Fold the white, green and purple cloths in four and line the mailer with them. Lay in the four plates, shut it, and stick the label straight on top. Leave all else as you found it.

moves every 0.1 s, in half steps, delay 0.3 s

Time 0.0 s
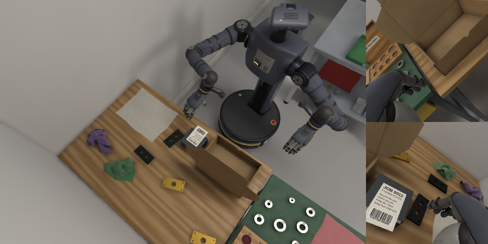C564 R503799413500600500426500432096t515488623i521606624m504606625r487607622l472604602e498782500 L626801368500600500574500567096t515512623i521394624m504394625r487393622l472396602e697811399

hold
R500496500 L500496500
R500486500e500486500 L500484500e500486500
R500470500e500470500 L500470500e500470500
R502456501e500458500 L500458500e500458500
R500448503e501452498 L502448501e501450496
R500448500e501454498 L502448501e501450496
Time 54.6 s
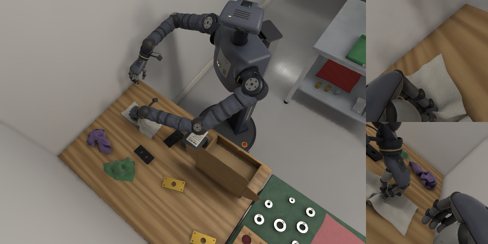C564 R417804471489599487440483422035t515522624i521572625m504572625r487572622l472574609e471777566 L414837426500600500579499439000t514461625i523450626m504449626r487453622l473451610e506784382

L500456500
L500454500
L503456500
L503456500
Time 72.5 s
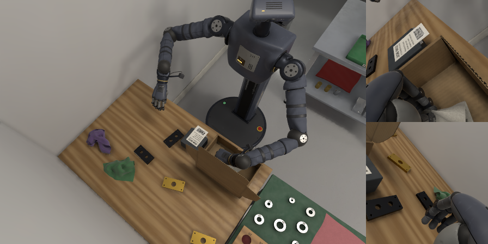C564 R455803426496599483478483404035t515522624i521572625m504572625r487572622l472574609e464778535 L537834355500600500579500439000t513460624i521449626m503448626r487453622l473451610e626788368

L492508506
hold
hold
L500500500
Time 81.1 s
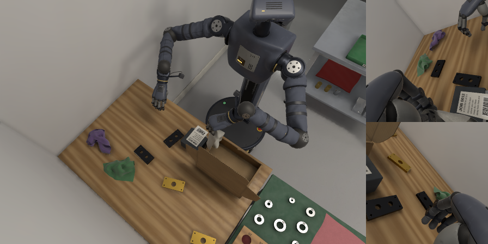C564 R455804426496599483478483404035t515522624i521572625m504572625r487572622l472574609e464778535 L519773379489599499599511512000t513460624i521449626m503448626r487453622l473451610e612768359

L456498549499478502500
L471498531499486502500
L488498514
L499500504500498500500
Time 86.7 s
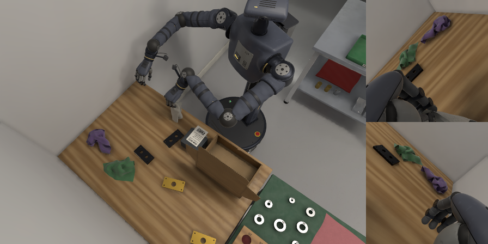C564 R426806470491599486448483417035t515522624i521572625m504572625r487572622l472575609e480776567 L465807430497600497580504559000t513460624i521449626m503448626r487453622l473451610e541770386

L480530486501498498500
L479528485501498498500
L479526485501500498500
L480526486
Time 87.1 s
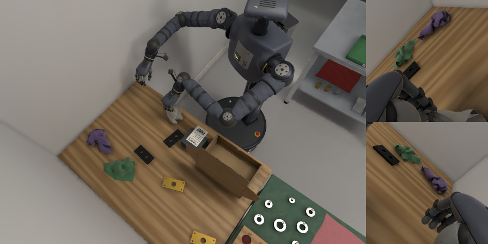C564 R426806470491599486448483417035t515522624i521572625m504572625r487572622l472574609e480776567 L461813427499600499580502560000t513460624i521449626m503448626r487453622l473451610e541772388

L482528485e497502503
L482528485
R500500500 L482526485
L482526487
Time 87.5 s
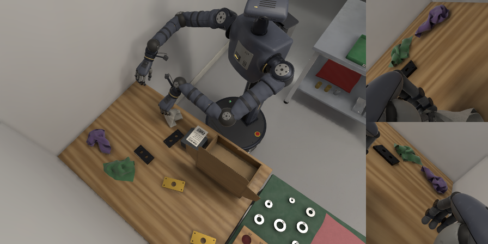C564 R426806470491599486448483417035t515522624i521572625m504572625r487572622l472574609e480776567 L456819424500600500580500560000t513460624i521449626m503448626r487453622l473451610e540773389

L480524486
L479524485
L479524482
L477524483
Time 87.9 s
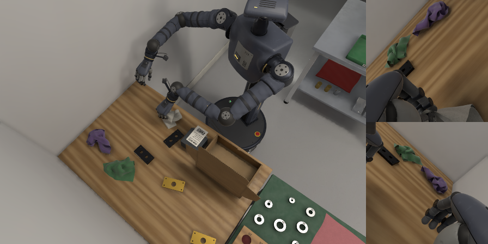C564 R426806470490599486448483417035t515522624i521572625m504572625r487572622l472574609e480777567 L452825421500600500580500560000t513460624i521449626m503448626r487453622l473451610e539775391

L479524485
L480524483
L480526483
L479524482e488490514
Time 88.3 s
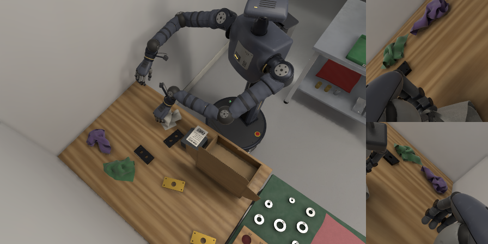C564 R426806470490599486448483417035t515522624i521572625m504572625r487572622l472574609e480777567 L447831418500600500580500560000t513460624i521449626m503448626r487453622l473451610e538776395

L479524482e486482514
L480520483
L486516488
L492510494
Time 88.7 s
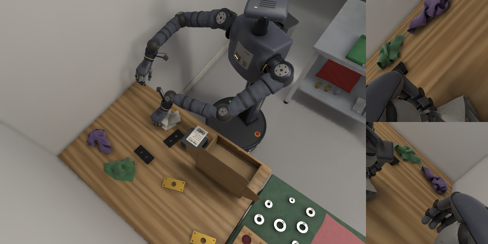C564 R426806470490599486448483417035t515522624i521572625m504572625r487572622l472574609e480776567 L442836414500600500580500561000t513460624i521449626m503448626r487453622l473451610e536775398

hold
L498500499
hold
L500500500
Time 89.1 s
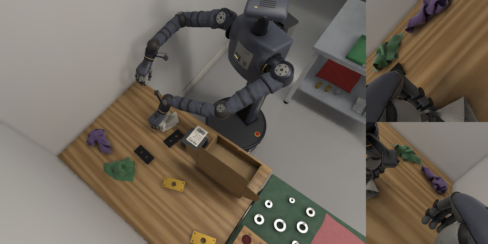C564 R426806470491599486448483417035t515522624i521572625m504572625r487572622l472574609e480776567 L440839412500600500580500560000t513460624i521449626m503448626r487453622l473451610e535775400

Lt506469485i498519491m502510495
Lt504480491i499510496m501502497r500493501l498495501
L500502500t503503498i500491500m501488499r499484501l497483501
L500502500501498498500t502519500i500479499m500481499r499476500l499475500
Lt502524501i499480500m501484500r501483499l501482499
L500500500i499484499m500488500
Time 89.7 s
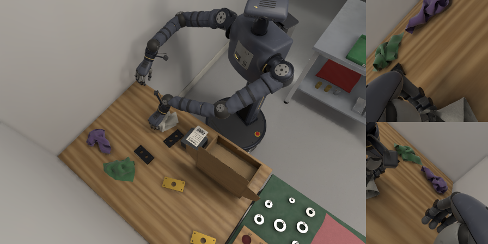C564 R426806470491599486448483417035t515522624i521572625m504572625r487572622l472574609e480776567 L440839412500600500580500561000t513459623i522446626m504444625r487446623l471444611e535775401

Lt500507500i500494499r501494499l502495499
Li500499500
L502500501
Ll500499500
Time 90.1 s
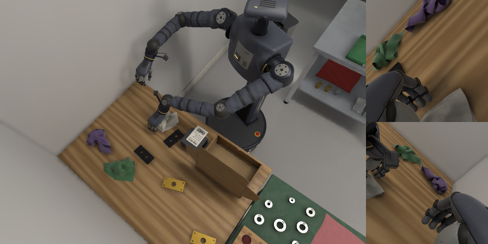C564 R426806470491599486448483417035t515522624i521572625m504572625r487572622l472574609e480776567 L440840412501600500579499561041t515481624i521425625m504426625r488428622l472426610e534775401

hold
hold
R503500497 L500492500
R505498491500502500500 L500480500500502500500
R510498482 L502458501502504501500
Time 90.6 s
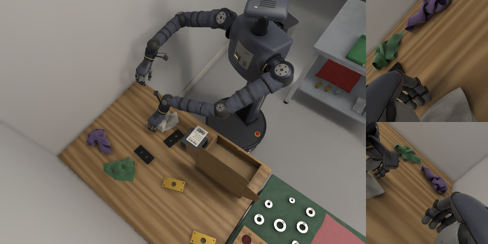C564 R426806470491599486448483417035t515522624i521572625m504572625r487572622l472574609e480776567 L440840412501600500579499561041t515481624i521426626m504425625r488425621l473423609e534775401

R513498475 L506444500502506501500
R516498469 L508442496499508502500
R517498467 L511446496499510502500e510474464
R521500466498498499500 L520450498500510503500
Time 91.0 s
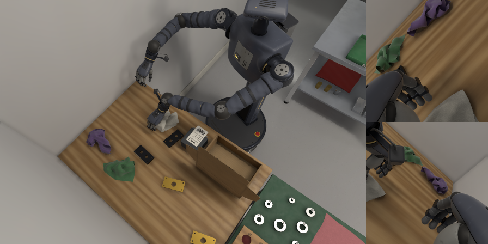C564 R428806466491599486447483417035t515522624i521572625m504572625r487572622l472574609e479778564 L440832412500600501581500559041t515481624i521426626m504425625r488425621l473423609e535772397

R523502464498498496500 L528452498502512504500
R524504463497498495500 L541456498503516505500
R525504461498498493500 L551458496504518508500
R528506461498498493500 L560462493504520511500
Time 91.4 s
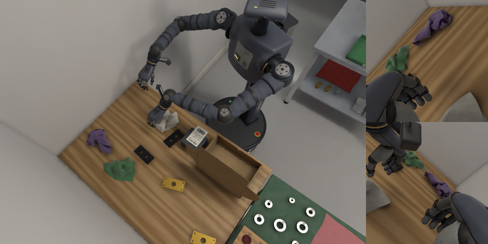C564 R432806459492599485447483417035t515522624i521572625m504572625r487572622l472574609e477780559 L444821412497600500585502553041t515481624i521426626m504425625r488425621l473423609e539768388

R532504459498496493500 L567468491505522512500
R532504459496496492500 L573474491505524512500e576494431
R529504459496496492500 L572478493505524512500
R523506470498496493500 L556484495505518510500
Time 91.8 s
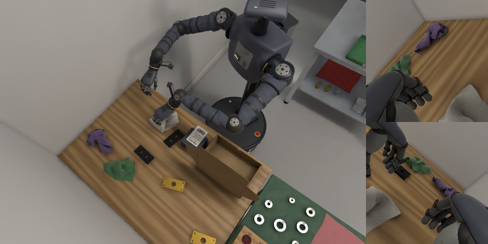C564 R438807450497599483448484416035t515522624i521572625m504572625r487572622l472574609e476783553 L456813411490599504591508540041t515481624i521426626m504425625r488425621l473423609e551768373

R514506480500498494500 L537492497503512505500
L517496499
R500500500498500499500 L504500501
hold
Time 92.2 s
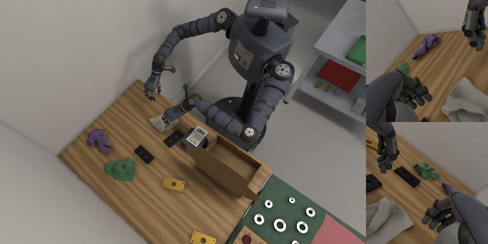C564 R443809443503598482449486415035t515522624i521572625m504572625r487572622l472574609e476786547 L468809409483598508595514527041t515481624i521426626m504425625r488425621l473423609e565767363

hold
R496502492501500498500t500502500i500497500m500497500r500498500l500497500 L494502498503500500500t500496500i500505500m500504500r500504500l500504500
R490508481501502496500t500507499i500498500m500499500 L487504494504498498500r500505500
R480514468504502493500t500502500i500498500m500498500 L475512489507496495500t500496500m500504500l500504500
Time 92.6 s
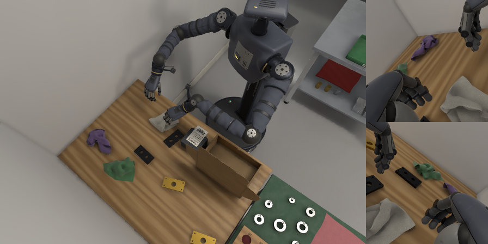C564 R443809443504598481449485415035t515522624i521572625m504572625r487572622l472574609e476786547 L469809409483598509595514527041t515481624i521426626m504425625r488425621l473423609e565767363

R471520457505504491500t500508499i500497500m500498500 L463520487511494493500t500496500i500503499m500501500
R468526454505504488500t500499500i500501500m500501500 L459526489512494492500t501487497i500507498m500503499
R468530457505506488500t500498500i500501500m500500501 L462528489512494492500t500498500i500501500m500501500
R473532461505504491500 L467530490511494493500t499503501i500497501
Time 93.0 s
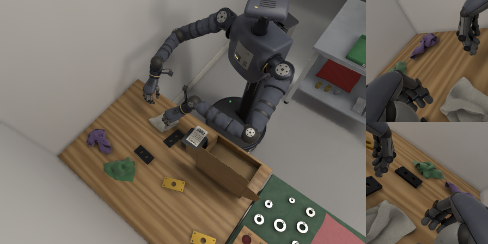C564 R439811437508598483447490416028t515527624i521569625m504570625r487570622l472572609e474786539 L464811408486598513595510530031t516476624i521431625m504430625r488430621l473428609e562768365

R478534464504504493500m500499500 L470532493510494495500
R482534469502504494500 L472536492507496495500
R484536473501504496500 L475538495505498497500
R490538478500502497500 L479538498e486510517
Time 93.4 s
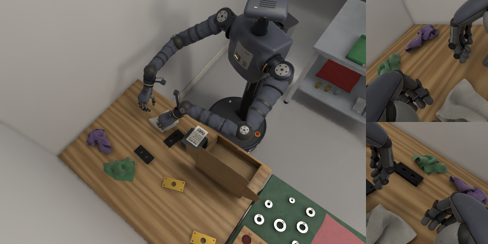C564 R433818429516598486444498417030t515525624i521570625m504570626r487570622l472572609e473786526 L456818406491597521594501534029t515475624i521431625m504430625r488430621l473428609e557770369

R496538483 L483540499500498500500e486510517
R500540487 L487542500500498500500
R500542487500500500500 L490544499
R501548490 L491546498
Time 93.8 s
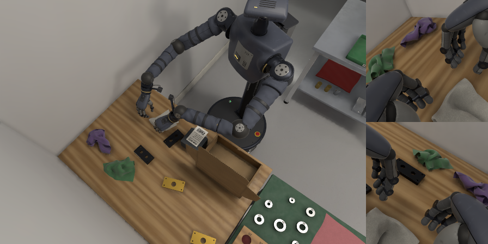C564 R431827424519597487443500418030t515525624i521570625m504569625r487570622l472572609e474788519 L451826405492597523594499535030t515476624i521431626m504430625r488430621l473428609e553773374

R504548493 L493548499
R504536495 L496538502
R503520500 L497522503
R503508500 L499510502
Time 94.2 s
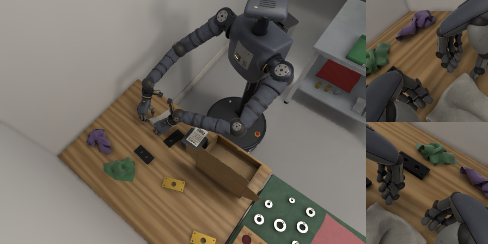C564 R431837421519597487443500418030t515525624i521570625m504569625r487570622l472572609e477791516 L449837405493597524593498536030t515476624i521431626m504430625r488430621l473428609e552778378

hold
R500500500
hold
hold
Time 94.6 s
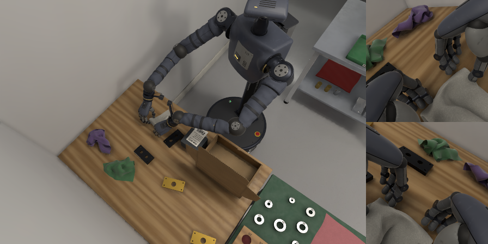C564 R432839421519597487443500418030t515525624i521570625m504569625r487570622l472572609e478792516 L449840406492597524593499536030t515476624i521431626m504430625r488430621l473428609e552779379

R500502500 L500502500
R500504500 L501504498
R500506500 L500506500
R500506500 L500506500
R501504498 L500506500
R500504500 L500506500
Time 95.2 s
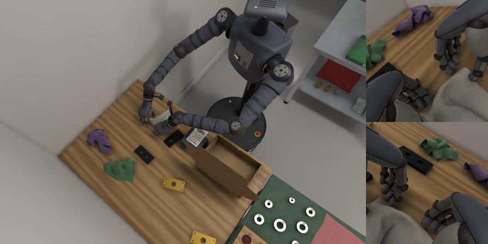C564 R431840421519597487443500418030t515525624i521570625m504569625r487570622l472572609e478792515 L449840405492597524593499536030t515476624i521431626m504430625r488430621l473428609e552779379

R502506501 L502506501
R502506501 L502506501
R500504500 L500504500
R498504499 L500504500
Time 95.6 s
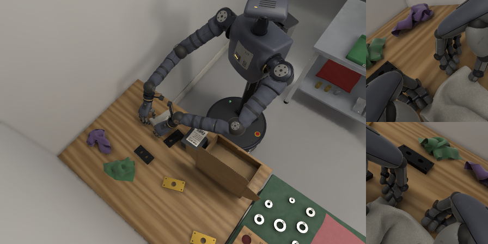C564 R431841421519597487443500418030t515525624i521570625m504569625r487570622l472572609e478792515 L449842405492597524593499536030t515476624i521431626m504430625r488430621l473428609e552780380

R500506500 L500506500
R500506500
R500508500 L502508501
hold
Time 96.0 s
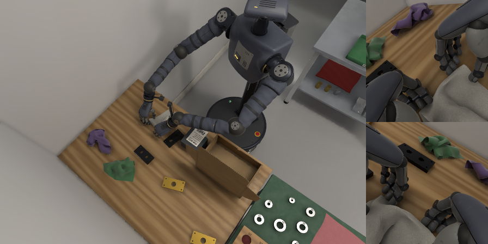C564 R432842421519597487443500418030t515525624i521570625m504569625r487570622l472572609e478792515 L449842405492597523593499536030t515476624i521431626m504430625r488430621l473428609e552780380

Lr500499501
R500508503 Lm500500501
Rm500501500
hold
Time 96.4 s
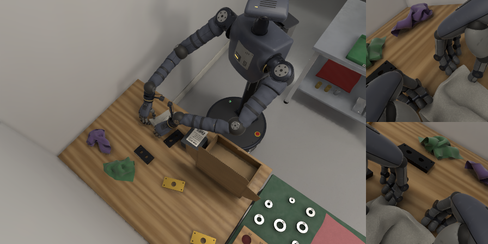C564 R432842421518597486443499418030t515525624i521570625m504569625r487569621l472572609e478793515 L449842405492597523593500536030t515476625i521431626m504431625r488430621l473428609e552780380

hold
Rr501501500 Lr499499501
Rm500501501
R500508500r500501501
Lr500499501
hold
Rt500503500i500497500m500497500r500497500l500495500 Lt500495500i500505500m500505500r500504500l500504500
Ri500496500m500495500r500495500 Li500506500m500506500r500505500l500505500
Rt500503500i500496500l500495500 Lt500495500i500506500m500506500r500506500l500505500
Rt500503500i500496500m500495500r500495500l500495500 Lt500495500i500506500m500506500r500505500l500505500
R502510504t500503500i500496500m500495500r499495500l500495500 L503508500t500495500i500506500m500506500r500505500l500505500
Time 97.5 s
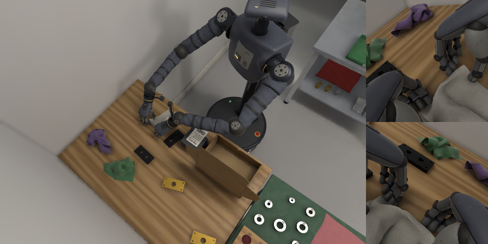C564 R431842421518597486443499418025t515527624i521567625m504567625r488568622l472568609e478793515 L449842405491597523593500536023t515472625i521435626m504434626r487432622l472431609e552780380

Rt499503500i500496500m500495500r499495500l500495500 Lt500495500i500506500m500506500r500505500l500505500
Rt499503500i500496500m500495500r500495500l501495500 Lt500495500i500507500m500506500r500505500l500505500
Rt500503500i500496500m500495500r500495500l501495500 Lt500494499i500507499m500506499r500505500l500506500
Rt500504500i500496500m500495500r500495500l500496500 Lt499494499i500508499m500506499r500505500l500506500
